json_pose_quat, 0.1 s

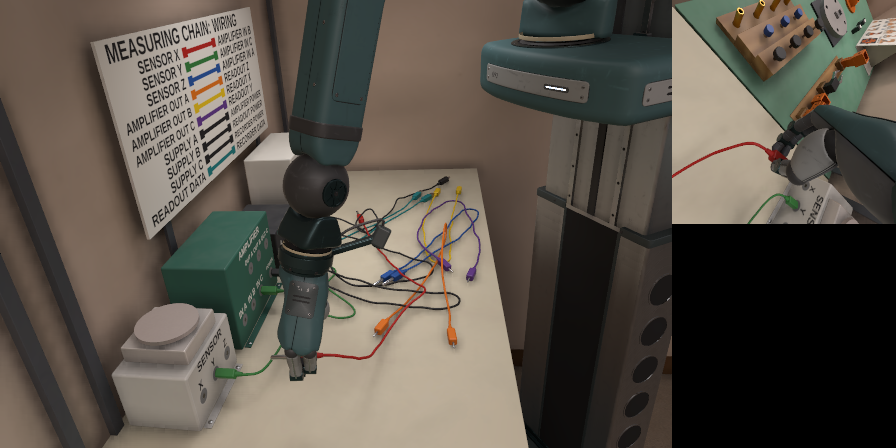R 546 124 121, -4 -46 -89, 53 74 -41, 7, tips 13 36 123, 24 57 124, 10 60 124. Base. Camera 659 647 567, -28 -85 -44, -93 35 -9
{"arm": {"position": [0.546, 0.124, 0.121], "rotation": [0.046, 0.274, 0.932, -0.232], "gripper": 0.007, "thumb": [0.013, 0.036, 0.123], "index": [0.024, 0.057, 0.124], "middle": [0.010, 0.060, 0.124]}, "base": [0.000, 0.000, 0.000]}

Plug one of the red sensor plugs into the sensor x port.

{"arm": {"position": [0.590, 0.110, 0.094], "rotation": [0.030, 0.237, 0.936, -0.259], "gripper": 0.000, "thumb": [0.017, 0.068, 0.107], "index": [0.021, 0.044, 0.118], "middle": [0.005, 0.042, 0.115]}}
